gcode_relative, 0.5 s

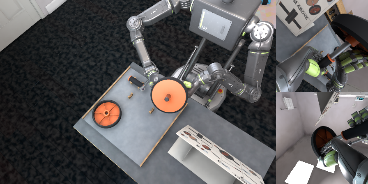R 586 -31 284, 57 10 82, -2 99 -11, 3, tips 15 36 124, 20 54 124, 4 53 125, -13 55 120, -27 52 108. L 492 19 179, 37 -90 -23, -66 -42 62, 26, tips 14 -26 124, 20 -67 125, 4 -67 125, -13 -66 121, -28 -63 109. Base. Camera 941 250 1156, -30 -34 -89, -62 78 -8

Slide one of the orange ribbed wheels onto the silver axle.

T1 G91 G1 X-8.3 Y-2.1 Z-9.1 A0.0 B0.0 C0.0 S0.0
T2 G91 G1 X0.0 Y0.0 Z0.0 A0.0 B0.0 C0.0 S10.5
